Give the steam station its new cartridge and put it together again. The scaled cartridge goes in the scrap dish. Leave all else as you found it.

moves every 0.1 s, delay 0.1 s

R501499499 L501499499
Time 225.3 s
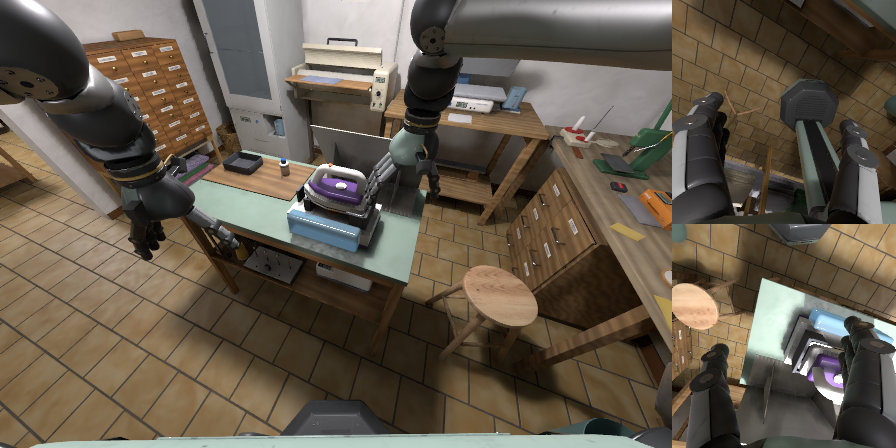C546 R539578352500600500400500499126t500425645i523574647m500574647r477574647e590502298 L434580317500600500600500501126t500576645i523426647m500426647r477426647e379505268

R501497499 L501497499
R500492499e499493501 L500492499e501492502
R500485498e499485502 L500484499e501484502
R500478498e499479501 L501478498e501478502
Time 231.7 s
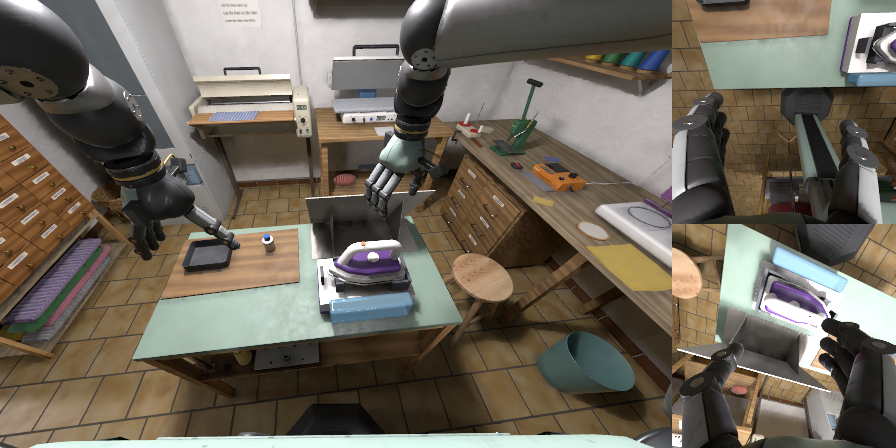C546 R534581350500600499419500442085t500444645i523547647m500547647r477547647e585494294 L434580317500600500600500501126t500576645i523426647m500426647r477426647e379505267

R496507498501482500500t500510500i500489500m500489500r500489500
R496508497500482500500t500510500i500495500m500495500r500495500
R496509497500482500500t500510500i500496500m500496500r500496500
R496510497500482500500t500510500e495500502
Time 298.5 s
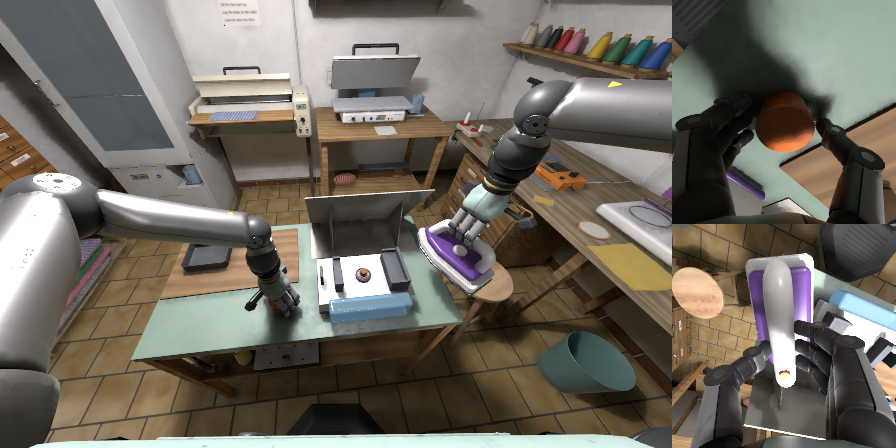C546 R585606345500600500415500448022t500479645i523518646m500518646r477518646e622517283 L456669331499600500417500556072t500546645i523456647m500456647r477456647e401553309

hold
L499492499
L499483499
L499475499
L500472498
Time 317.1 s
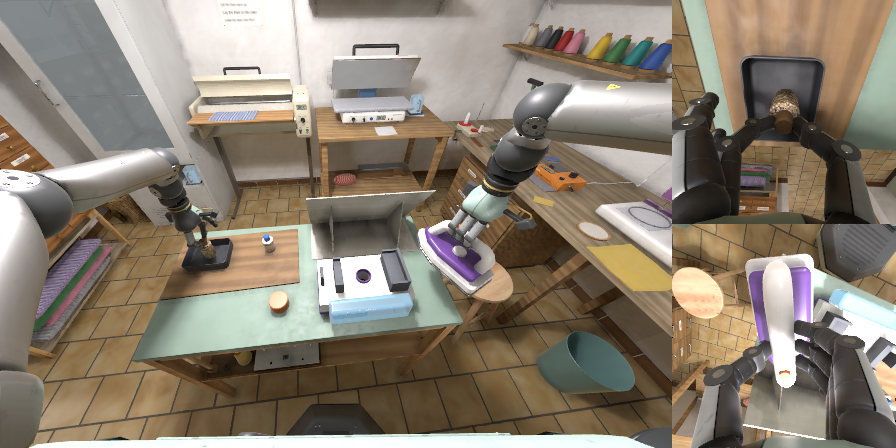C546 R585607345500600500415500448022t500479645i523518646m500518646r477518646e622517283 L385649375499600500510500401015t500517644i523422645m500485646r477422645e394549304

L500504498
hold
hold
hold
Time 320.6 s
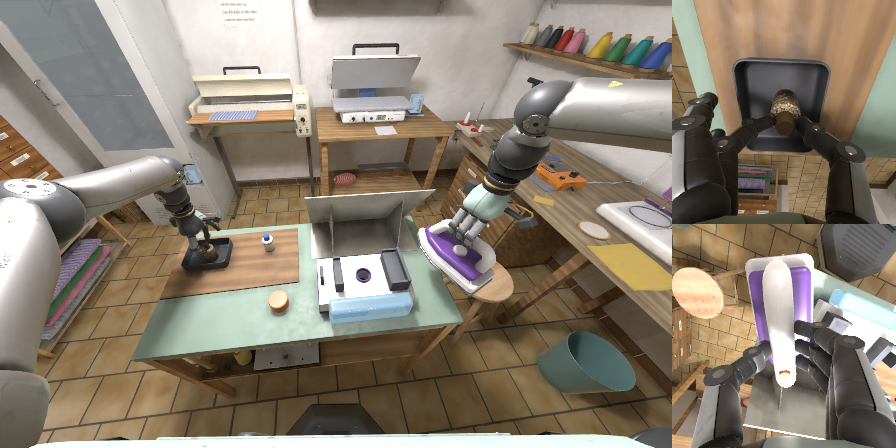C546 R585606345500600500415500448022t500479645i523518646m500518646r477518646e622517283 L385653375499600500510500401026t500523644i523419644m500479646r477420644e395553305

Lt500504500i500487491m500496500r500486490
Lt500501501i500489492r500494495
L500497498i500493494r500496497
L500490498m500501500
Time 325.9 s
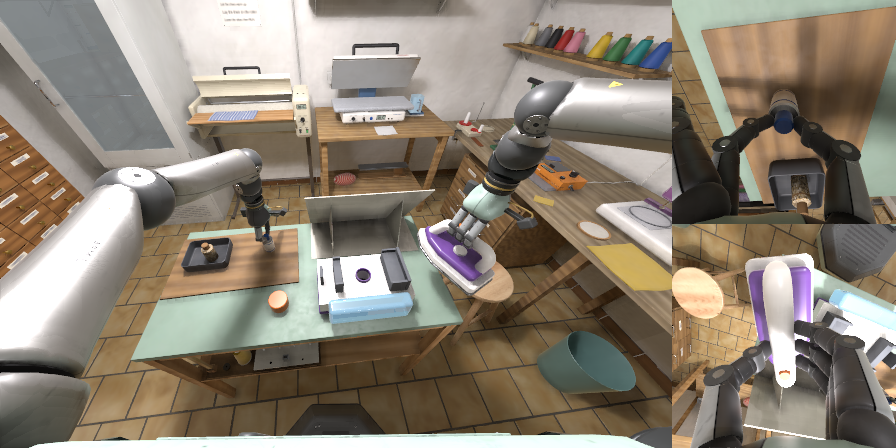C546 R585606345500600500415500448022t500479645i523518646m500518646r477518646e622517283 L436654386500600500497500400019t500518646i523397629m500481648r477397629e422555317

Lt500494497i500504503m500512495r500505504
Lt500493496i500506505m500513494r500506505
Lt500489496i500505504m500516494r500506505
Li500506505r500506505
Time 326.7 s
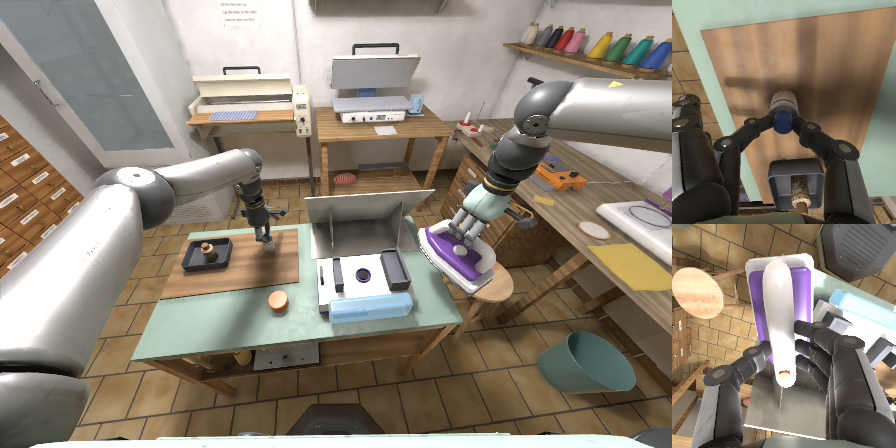C546 R585606345500600500415500448022t500479645i523518646m500518646r477518646e622517283 L436654386500600500497500400016t500517645i523410639m500483647r477410639e422555317

Li500507504m500522491r500504502
Li500507504r500506504
Lr500507504
Li500505502
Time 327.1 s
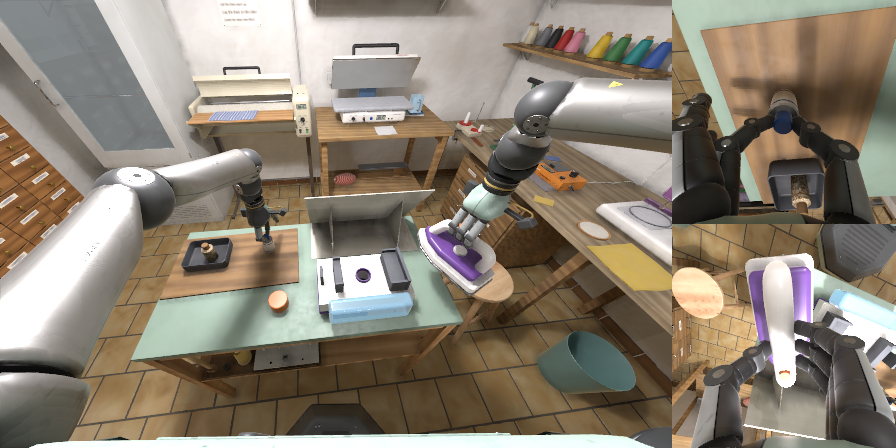C546 R585606345500600500415500448022t500479645i523518646m500518646r477518646e622517283 L436654386500600500497500400016t500517645i523417643m500483647r477414642e422555317

hold
Li500504501r500502501
hold
L499497497i500501501r500502501
L499490497
L499480497
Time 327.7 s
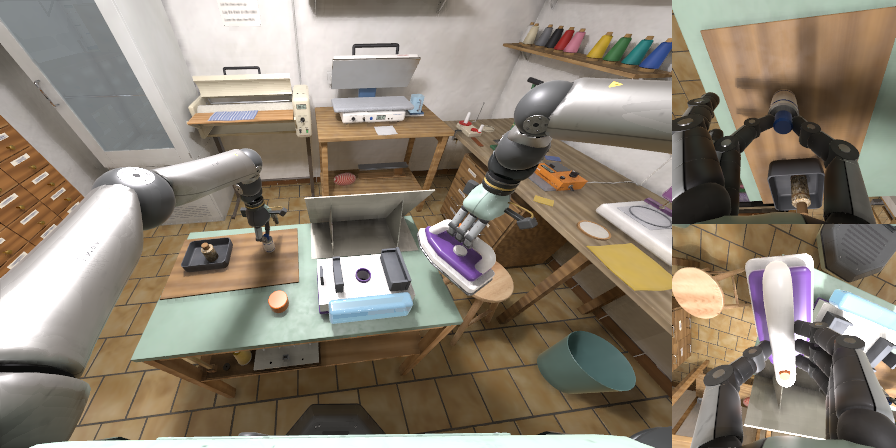C546 R585606345500600500415500448022t500479645i523518646m500518646r477518646e622517283 L436654386500600500497500400016t500517645i523422645m500483647r477419644e422555317

L501471494
L504466489e492477497
L508467482500501500500
L511470477
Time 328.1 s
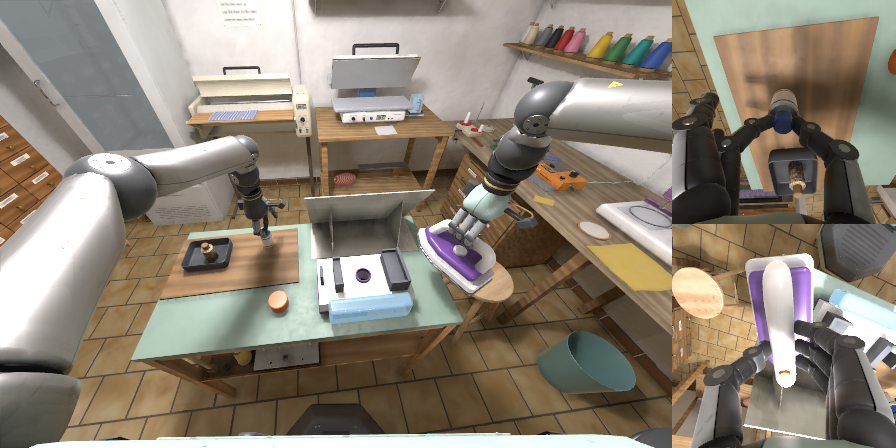C546 R585606345500600500415500448022t500479645i523518646m500518646r477518646e622517283 L438641383500600500497500400016t500517645i523422645m500483647r477420645e415545314

L513475474500501500500e487479493
L515477474e490479493
L518479473500501500500e494481494
L520481472e498480495
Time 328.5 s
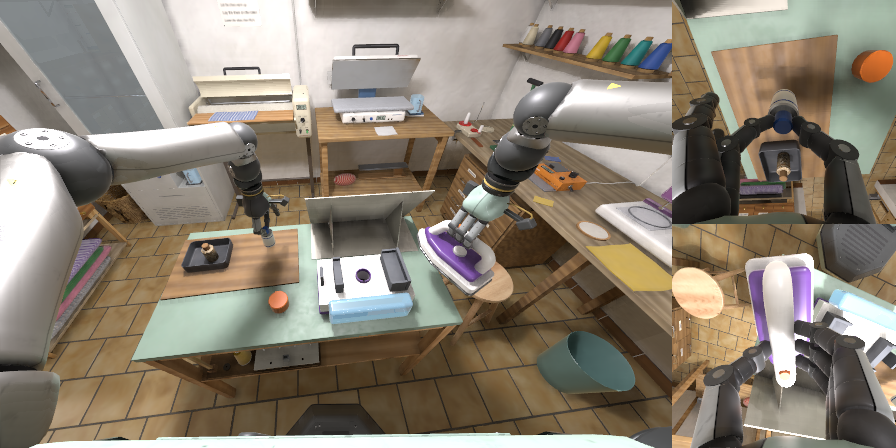C546 R585607345500600500415500448022t500479645i523518646m500518646r477518646e622517283 L444632374500600501495501400016t500517645i523422645m500483647r477420645e409538311

L520482472499501500500e499482495
L521484472e499488496
L523486473499501499500e501492498
L525487474499502499500e507487499
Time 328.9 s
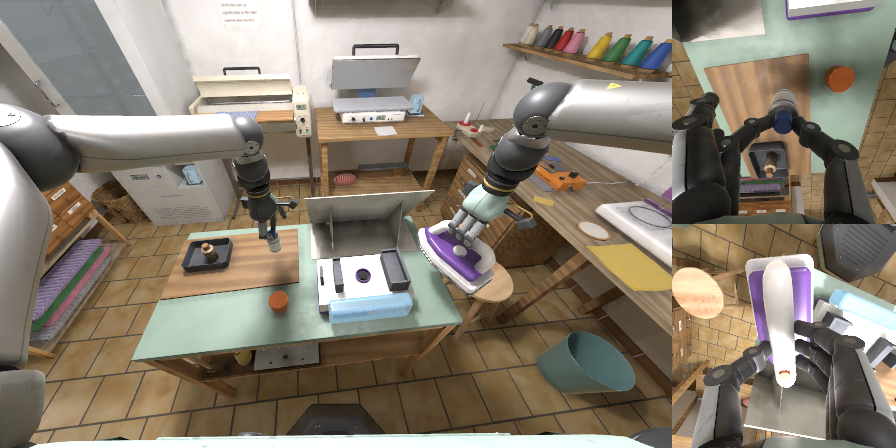C546 R585607345500600500415500448022t500479645i523518646m500518646r477518646e622517283 L453625363499600501494501400016t500517645i523422645m500483647r477420645e407530309

L528489476e513485501
L530493479500501500500e517491504
L533496482500501500500e520497507
L534498486500502500500e523502509
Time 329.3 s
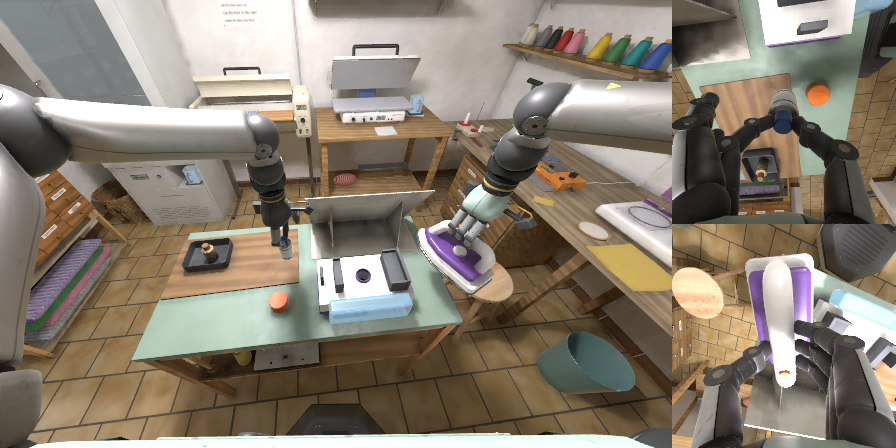C546 R585607345500600500415500448022t500479645i523518646m500518646r477518646e622517283 L465621353500600500492500400016t500517645i523422645m500483647r477420645e411525309

L535499490e526501509
L536499491500501499500e528500508
L535498492500501499500
L536498493500502499500
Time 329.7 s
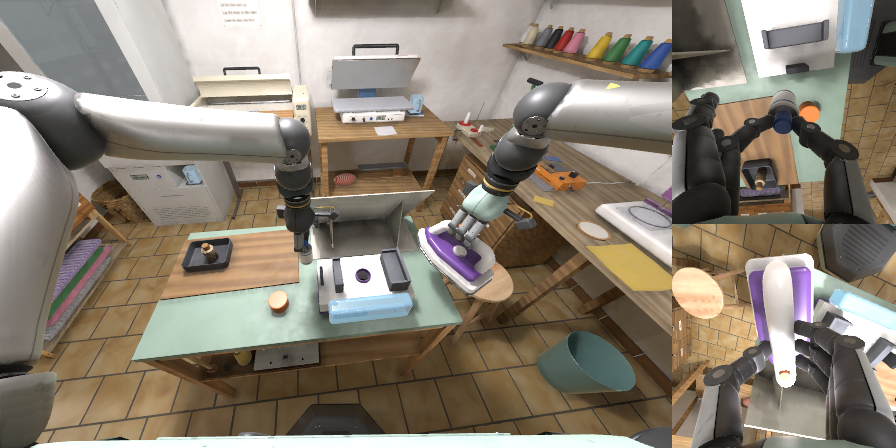C546 R585607345500600500415500448022t500479645i523518646m500518646r477518646e622517283 L481620349500600500490500400016t500517645i523422645m500483647r477420645e421524312

L535498494
L535499495500501500500
L536499496500501500500
L537499496500502500500
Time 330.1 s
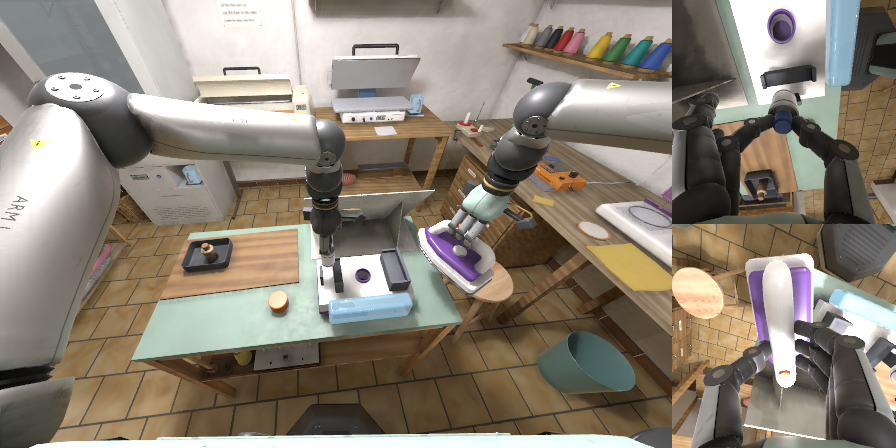C546 R584607345500600500415500448022t500479645i523518646m500518646r477518646e622517283 L499620347500600500488500401016t500517645i523422645m500483647r477420645e438526315

L536501497e538502500
L536504498501501499500
L533509500501501499500
L530515500
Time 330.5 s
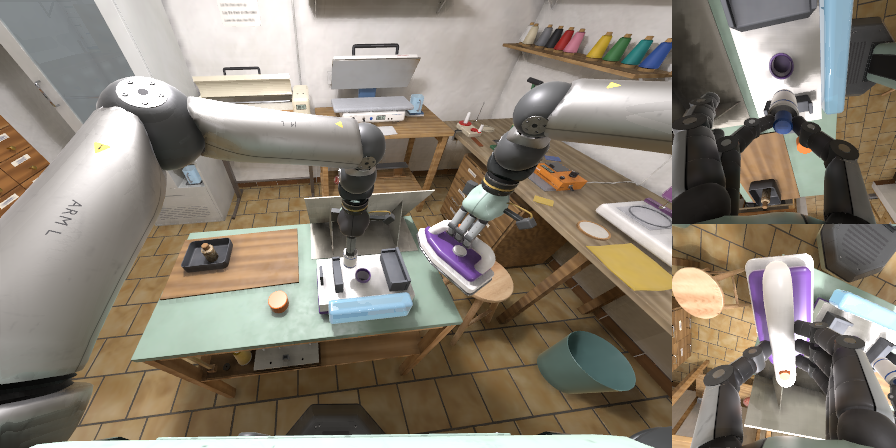C546 R584606345500600500415500448022t500479645i523518646m500518646r477518646e621517283 L513621347500600500486500401016t500517645i523422645m500483647r477420645e449527315

L518521500500501500500
L507524499
L500520498
L498513498
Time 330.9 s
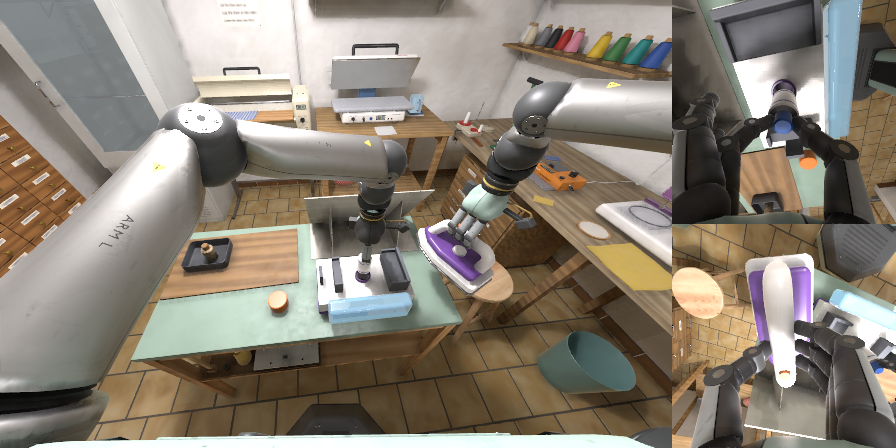C546 R584606345500600500415500448022t500479645i523518646m500518646r477518646e621517283 L522630347499600499485499401016t500517645i523422645m500483647r477420645e459534315

L498506498
hold
hold
L498501498
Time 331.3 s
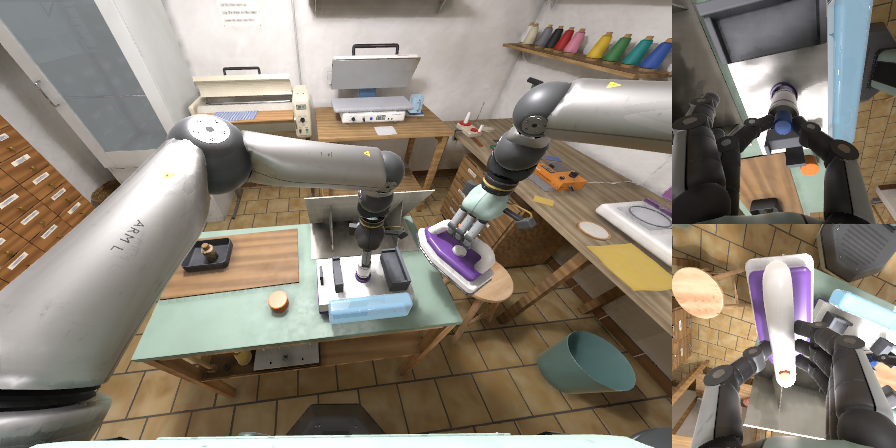C546 R584606345500600500415500448022t500479645i523518646m500518646r477518646e621517283 L522634347500600500485500401016t500517645i523422645m500483647r477420645e460536316

L498503498
L498504498
L498504499
L498504498
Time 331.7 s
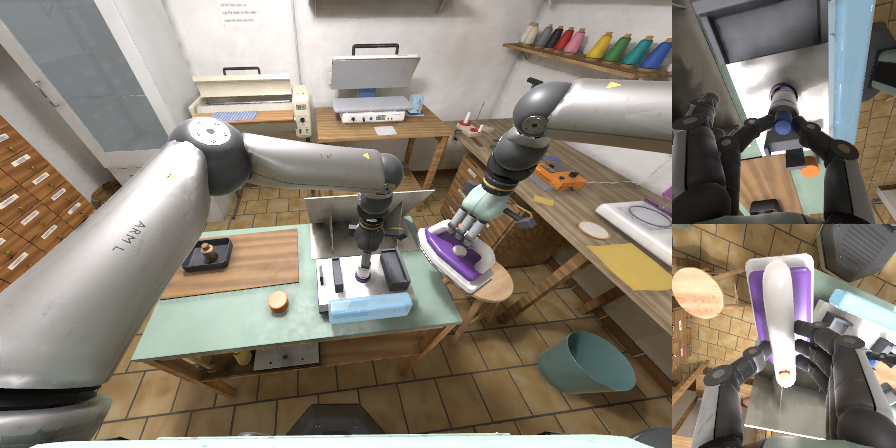C546 R584606345500600500415500448022t500479645i523518646m500518646r477518646e621517283 L522636347500600500485500401016t500517645i523422645m500483647r477420645e459537316

L499504498
L499504498
L498504499
hold
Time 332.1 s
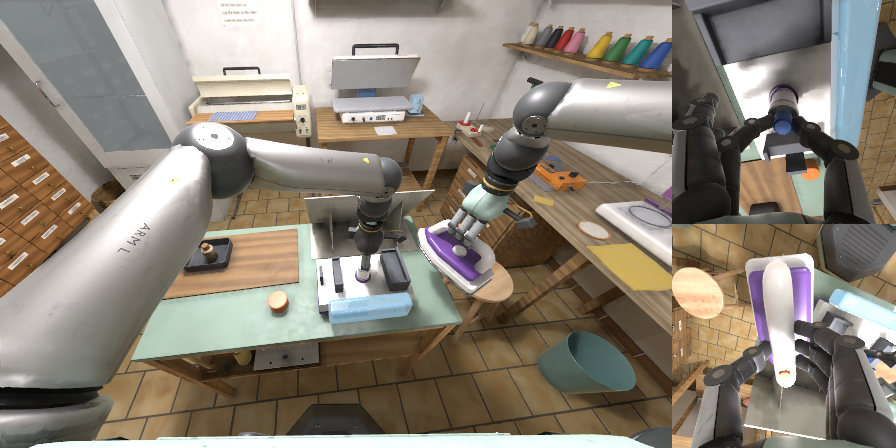C546 R584606345500600500415500448022t500479645i523518646m500518646r477518646e621517283 L522638347500600500485500401016t500517645i523422645m500483647r477420645e460539316

L498500498
L499499498
hold
hold
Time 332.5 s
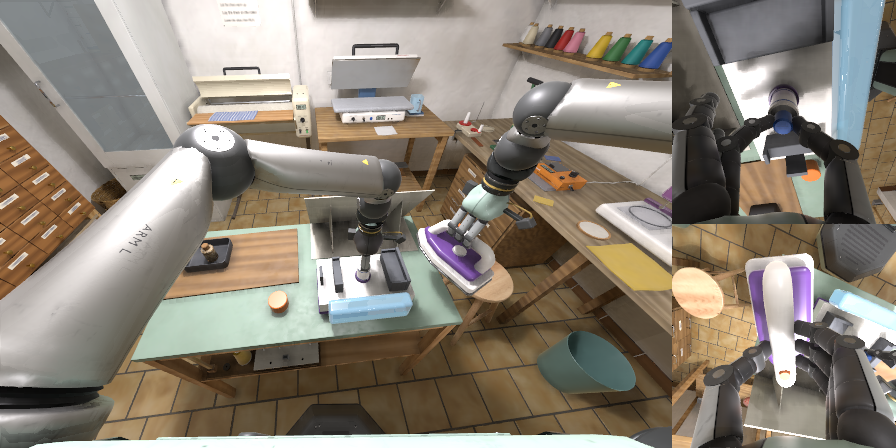C546 R584606345500600500415500448022t500479645i523518646m500518646r477518646e621517283 L522639347500600500485500401016t500517645i523422645m500483647r477420645e460539316

L498501498
L498504498
L498506498
L499507498
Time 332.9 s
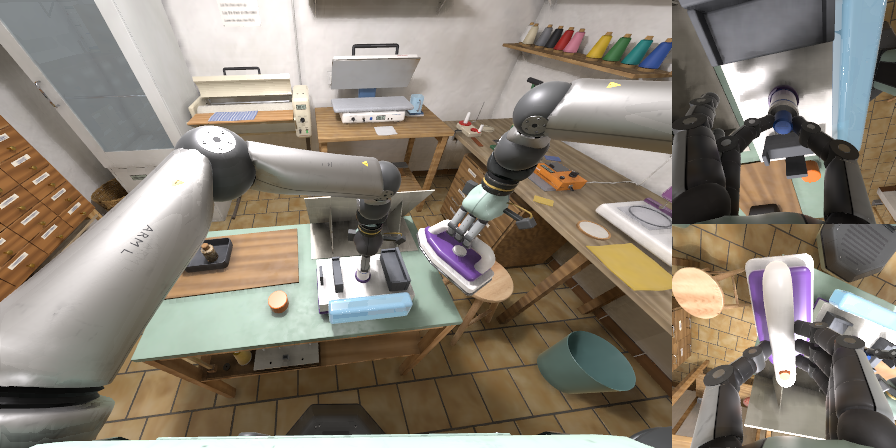C546 R584606345500600500415500448022t500479645i523518646m500518646r477518646e621517283 L522641347500600500485500401016t500517645i523422645m500483647r477420645e460541317

L499508498
L499509498
L498509498
L498508498
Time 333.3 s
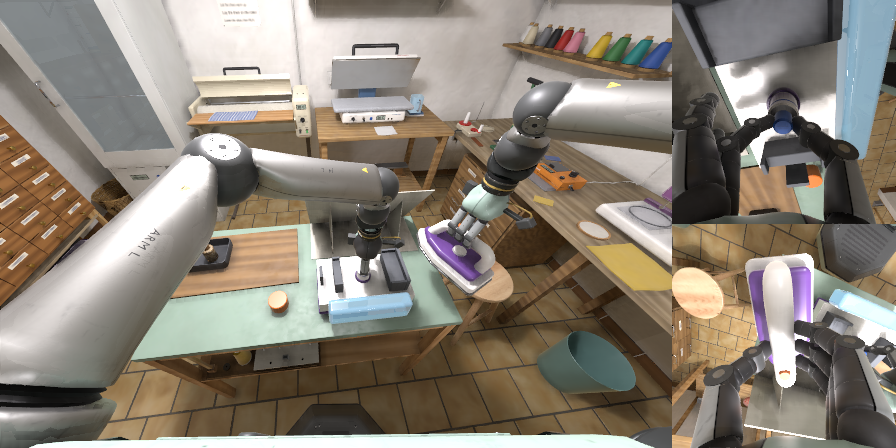C546 R584606345500600500415500448022t500479645i523518646m500518646r477518646e621517283 L522644347500600500485500401016t500517645i523422645m500483647r477420645e460543317

L498507498
L498508498
L499507498
L499506498
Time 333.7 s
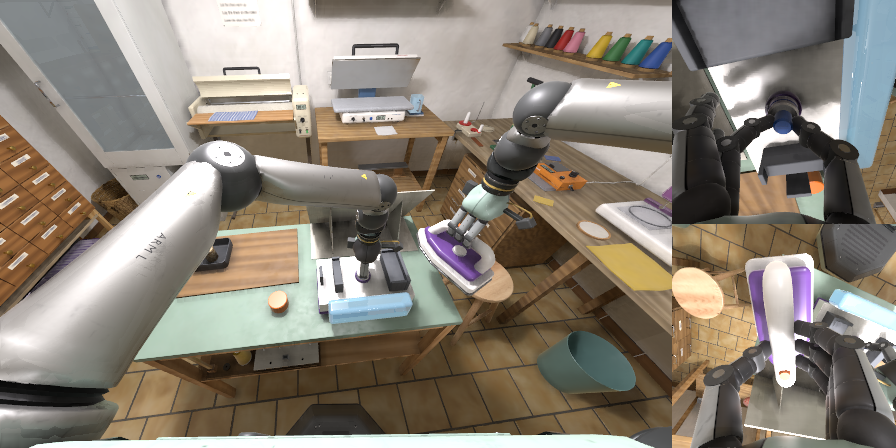C546 R584606345500600500415500448022t500479645i523518646m500518646r477518646e621517283 L522649347500600500485500401016t500517645i523422645m500483647r477420645e461546317

L498504499e502512500
L498503499e501511501
Le502506500
hold
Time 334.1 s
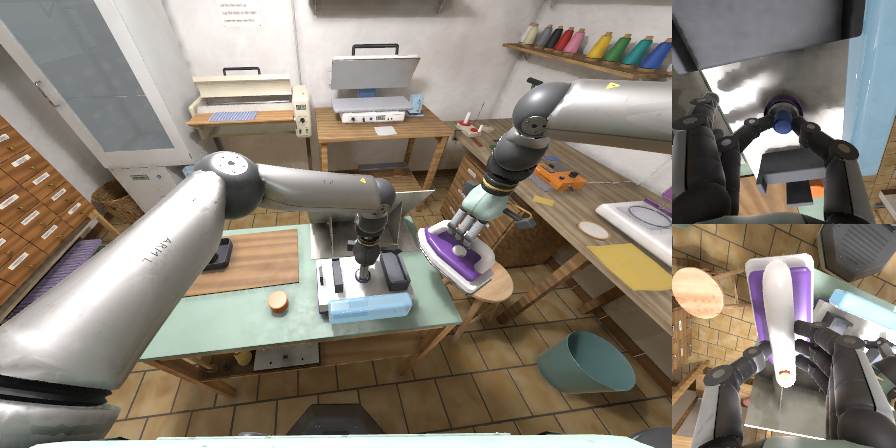C546 R584607345500600500415500448022t500479645i523518646m500518646r477518646e621517284 L522651347500600500485500401016t500517645i523422645m500483647r477420645e460549317

hold
hold
hold
hold
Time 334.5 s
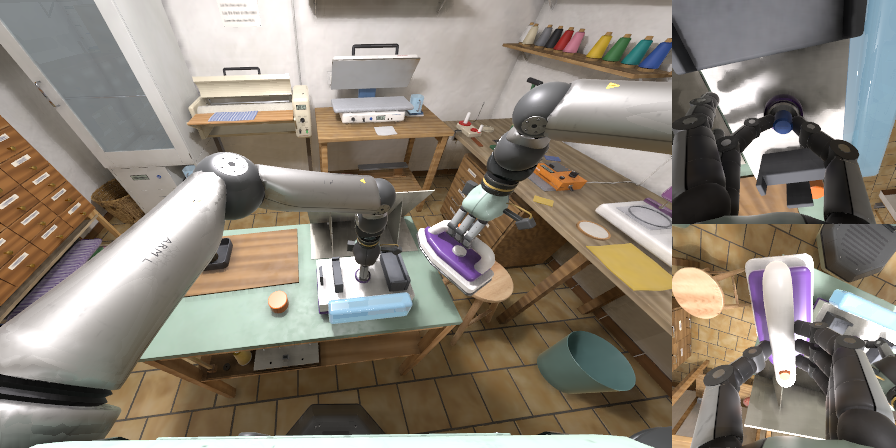C546 R584607345500600500415500448022t500479645i523518646m500518646r477518646e621517283 L522651347500600500485500401016t500517645i523422645m500483647r477420645e460549317

L498499498
L498500498
hold
L498500499
hold
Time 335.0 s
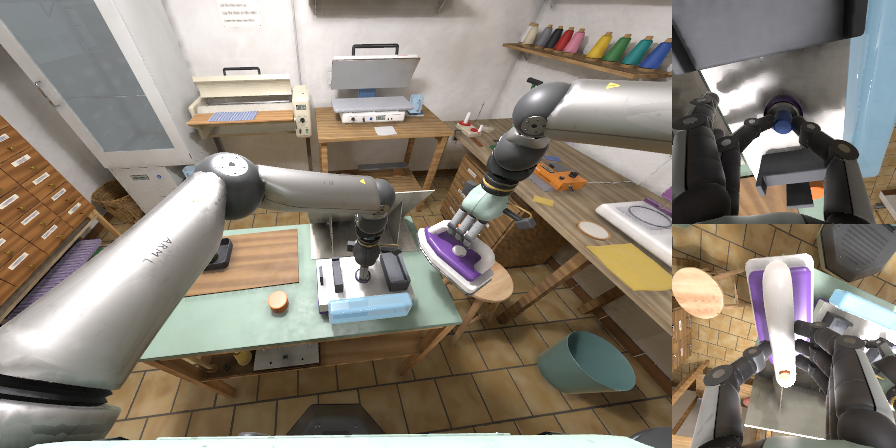C546 R584607345500600500415500448022t500479645i523518646m500518646r477518646e621517284 L522652347500600500485500401016t500517645i523422645m500483647r477420645e460550317

hold
L498500498
L498501498
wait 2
L498500499t500493497m500511496
L498499499t500501500m500501500
Lm500499500
L498499498
Lt500501500m500499500
Lm500499500
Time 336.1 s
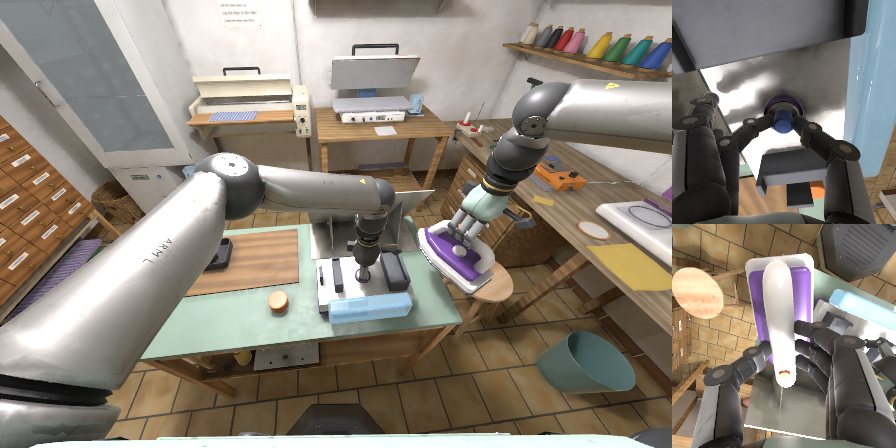C546 R584607345500600500415500448022t500479645i523518646m500518646r477518646e621517284 L522651347500600500485500401020t500519645i523422645m500481647r477420645e460550317

Lt500505500i500498499m500495500r500499499
Lt500509499i500487493m500491499r500488493
Lt500511499i500484491m500489499r500484490
Li500485491m500493500
Li500488491r500488491
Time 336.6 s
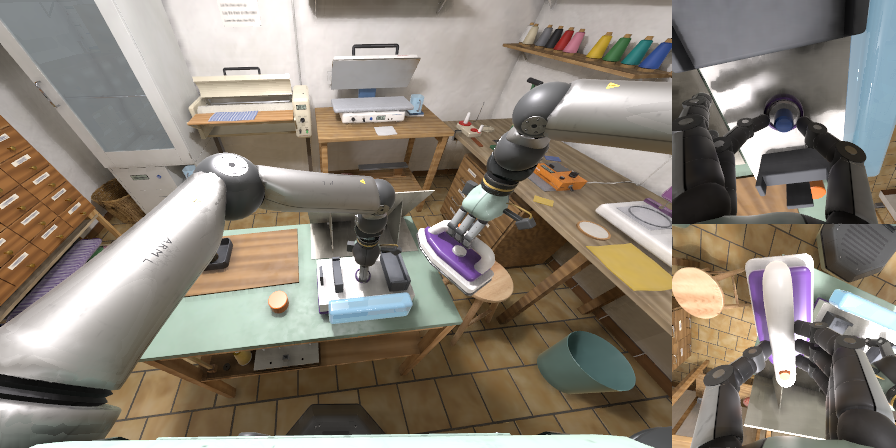C546 R584607345500600500415500448022t500479645i523518646m500518646r477518646e621517283 L522652347500600500485500401037t500527645i523410639m500472646r477409638e460550317

Li500490492r500491493
L499497499t500502500m500499500
L499491499t500505501m500496500r500496497
L498484498t500508501i500498498m500492500
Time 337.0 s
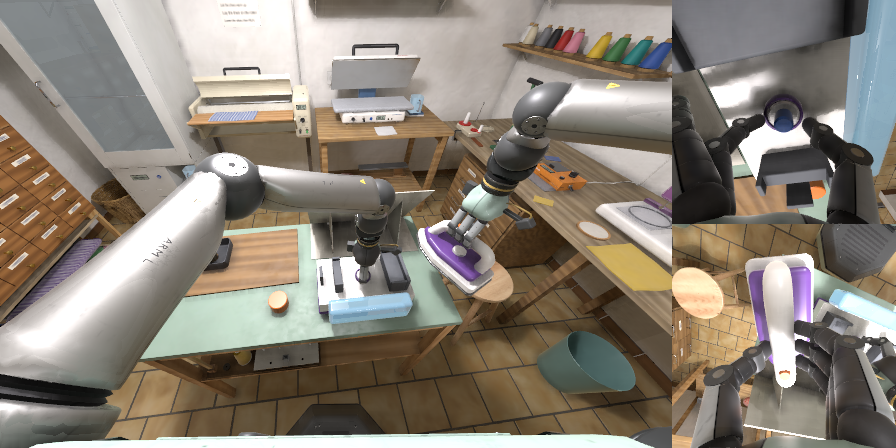C546 R584607345500600500415500448022t500479645i523518646m500518646r477518646e621517283 L522651347500600500485500401043t500531645i523399630m500470647r477399630e460549317

L497478498t500511500m500490500
L495474498t500512500m500488500
L493475497t500513500m500488500
L491479496
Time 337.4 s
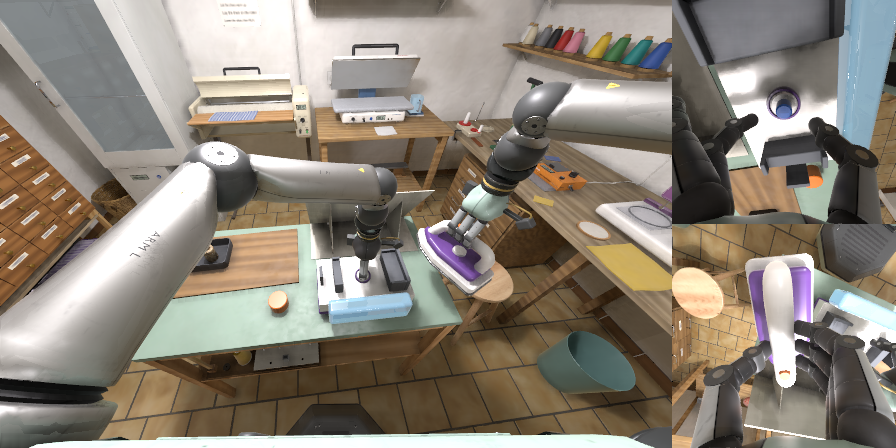C546 R584607345500600500415500448022t500479645i523518646m500518646r477518646e621517283 L521643347500600500485500401061t500540645i523398629m500461647r477397629e458545317

L491485496
L493489497
L496494498
hold
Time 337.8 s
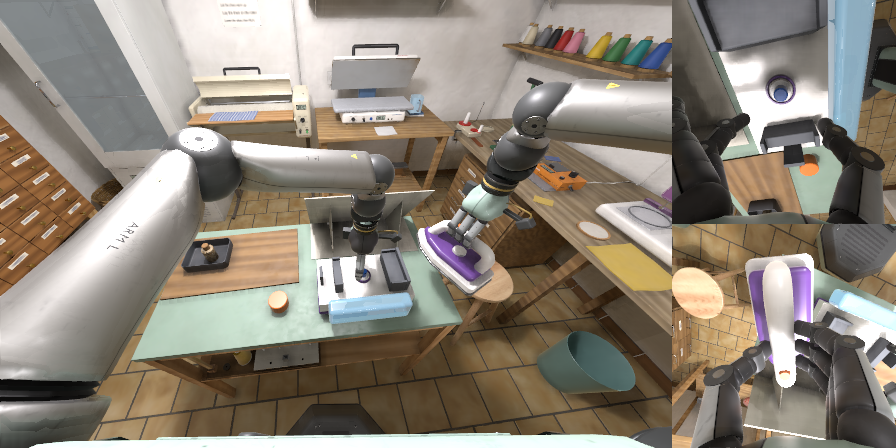C546 R584607345500600500415500448022t500479645i523518646m500518646r477518646e622517284 L518636346500600500485500401079t500549645i523398629m500453647r477397629e454540318

hold
hold
Lt500504501i500504504m500496501r500504504
Lt500513502i500513510m500487502r500513510
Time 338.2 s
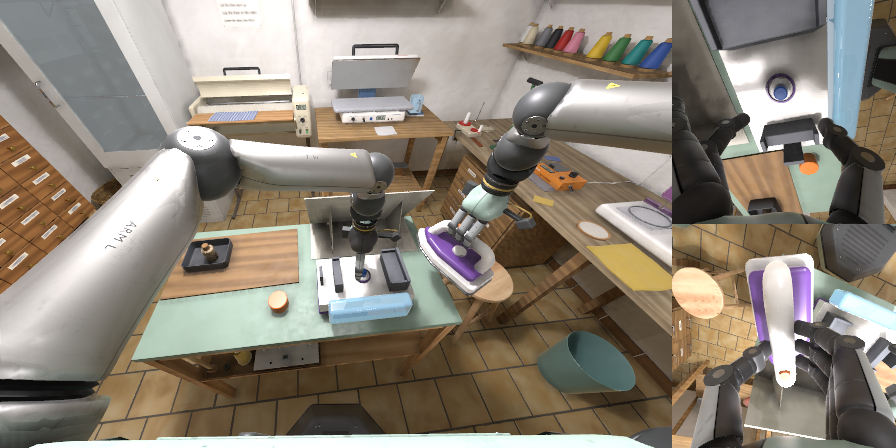C546 R584607345500600500415500448022t500479645i523518646m500518646r477518646e621517283 L518636346500600500485500401080t500550645i523398629m500452647r477398630e454540318

Lt500521501i500522515m500479501r500518513
Lt500520500i500522513m500479499r500523513
Lt500517498i500518509m500486498r500518509
Lr500512505
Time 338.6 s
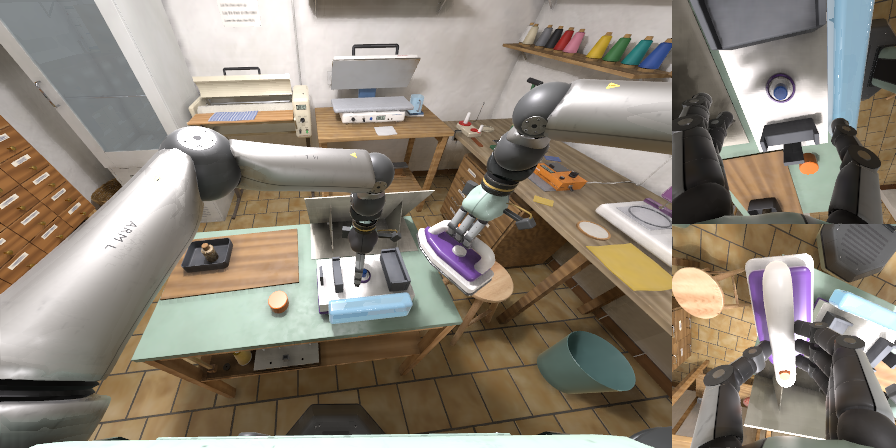C546 R584607345500600500415500448022t500479645i523518646m500518646r477518646e621517283 L518636346500600500485500401125t500571647i523421645m500429648r477421645e454540318

Lt500505498i500505502
hold
L497499498t500499499i500502500m500501499r500503500
L489499496t500495499i500506500m500505499r500506500
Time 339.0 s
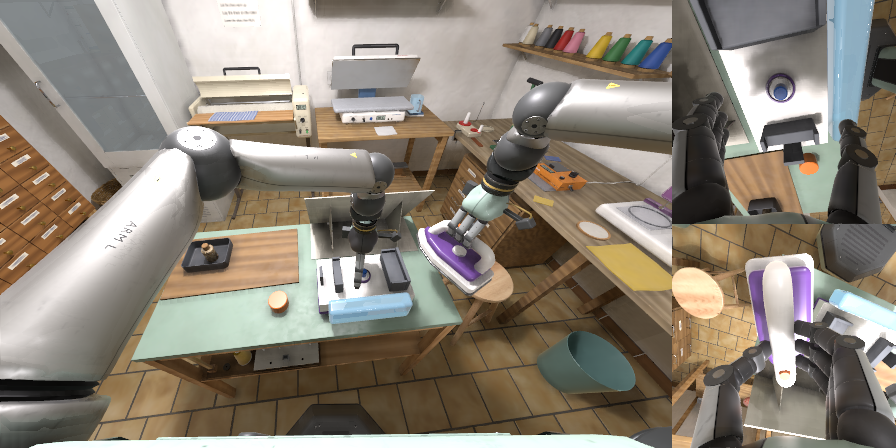C546 R584607345500600500415500448022t500479645i523518646m500518646r477518646e621517283 L518636346500600500485500401126t500575645i523426646m500427647r477426646e454540318

L480499493t500492500i500508500m500508500r500508500
L470498491t500490500i500510500m500509500r500510500e473497502
L464498490t500489500i500510500m500510500r500510500e467496501
L461498490t500491500i500511500m500511500r500511500e465495499
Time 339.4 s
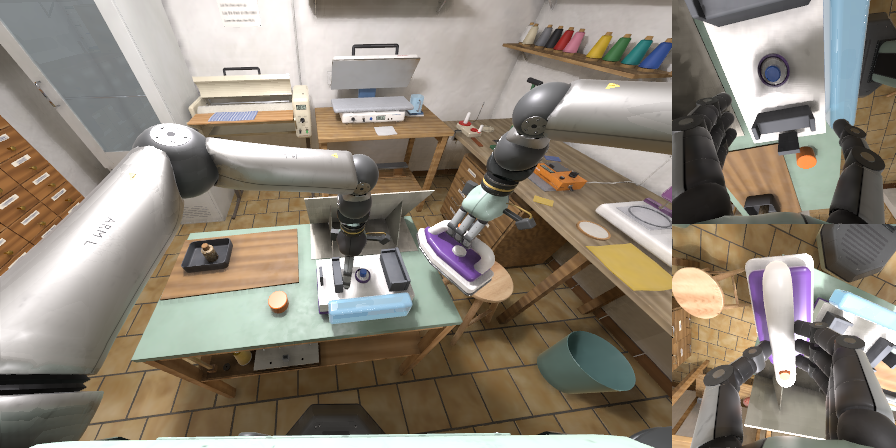C546 R584607345500600500415500448022t500479645i523518646m500518646r477518646e621517283 L509636343500600500485500401113t500566645i523436647m500436647r477436647e446540318

L462499489t500493500i500511500m500511500r500511500
L463499490500499500500t500494500i500511500m500511500r500511500
L463499490t500494500i500505500m500505500r500505500
L463499490t500493500i500505500m500505500r500505500
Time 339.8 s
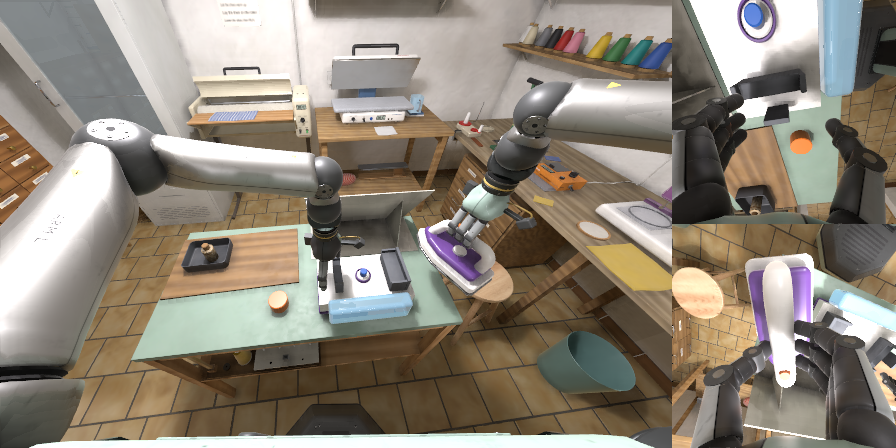C546 R584606345500600500415500448022t500479645i523518646m500518646r477518646e622517283 L493636340500600500485500401091t500558645i523449647m500449647r477449647e429538317

L463499490t500492499i500504500m500504500r500504500
L462499490t500502500i500501500m500501500r500502500e468497490
L463500490500499500500t500497500i500504500m500504500r500504500e470497489
L464505491t500500499i500502500m500501500r500501500
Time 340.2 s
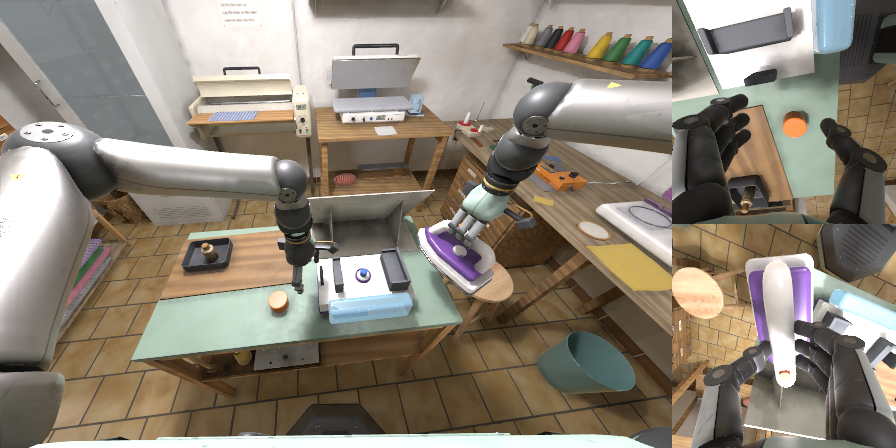C546 R585606345500600500415500448022t500479645i523518646m500518646r477518646e622517283 L475636335500600500486500401084t500554645i523452647m500452647r477453647e410537312

L465511491500499500500t500495500
L467516492t500496500i500502500m500502500r500502500
L469520493500499501500t500491500i500504500m500505500r500504500
L475526494t500497500i500499500m500501500r500499500
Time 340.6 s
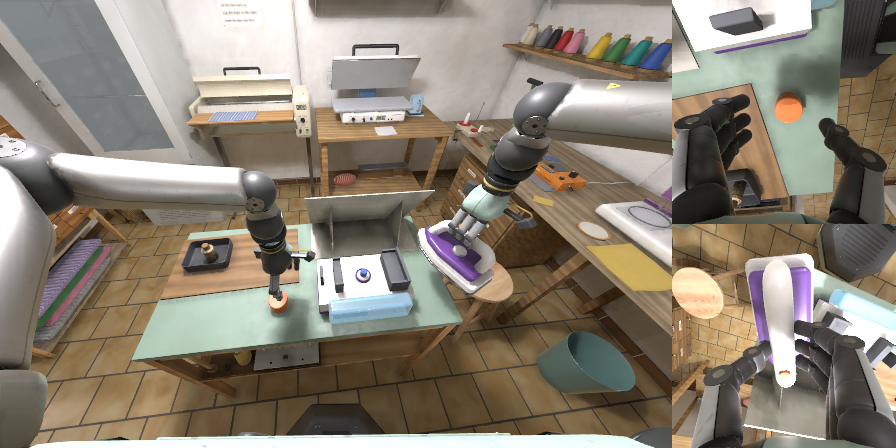C546 R585607345500600500415500448022t500479645i523518646m500518646r477518646e622517284 L463641333500600500487500401078t500550645i523455647m500454647r477455647e401540308

L482529496500499500500t500499500i500499500m500499500r500498500e492515497
L488530497i500498500r500498500
L494526497m500498500
L497521497
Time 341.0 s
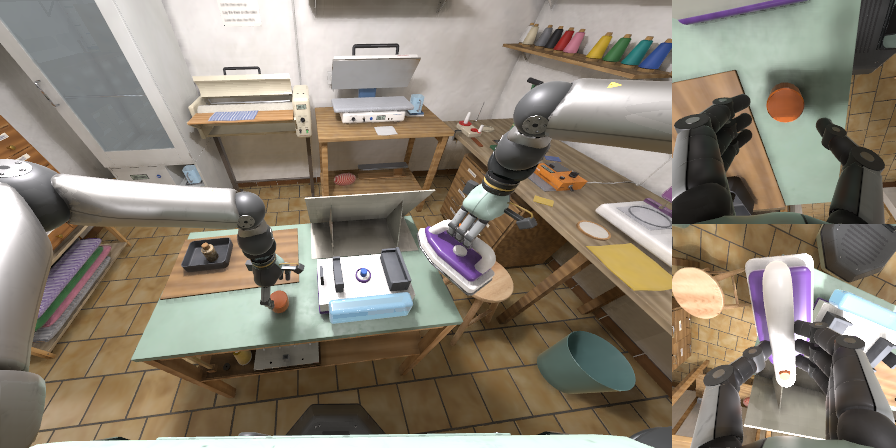C546 R585606345500600500415500448022t500479645i523518646m500518646r477518646e622517283 L456654331500600500488500401075t500547645i523454647m500455647r477454647e396546306

L498514498
L499507498
hold
hold
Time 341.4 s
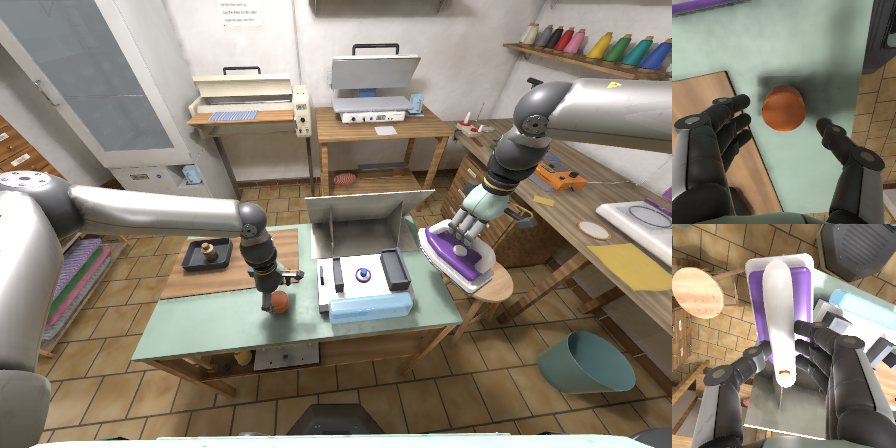C546 R585606345500600500415500448022t500479645i523518646m500518646r477518646e622517283 L456659331500600500488500401076t500547645i523454647m500454647r477454647e397551307

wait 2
L499499499
L499499500
hold
L500499499
hold
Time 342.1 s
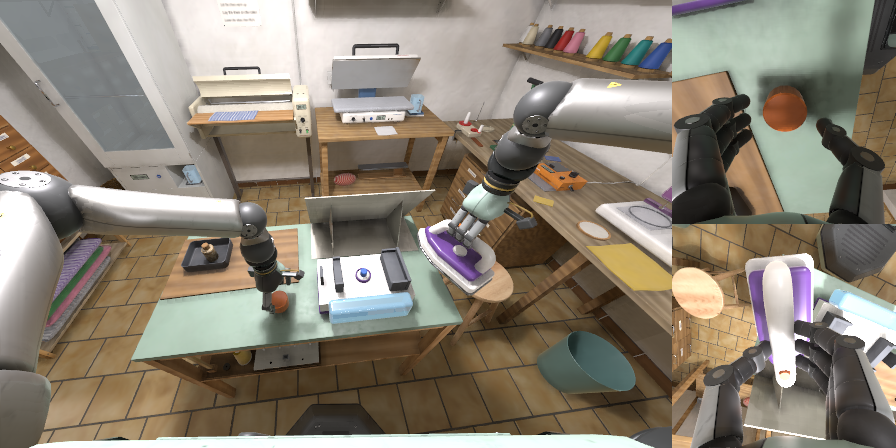C546 R585606345500600500415500448022t500479645i523518646m500518646r477518646e622517283 L456659331500600500488500401076t500547645i523454647m500454647r477454647e397551307

hold
L499502499t500499500i500502500m500502500r500502500
L499506499t500498500i500501500m500501500r500501500
L499509498t500493500i500503500m500504500r500504500
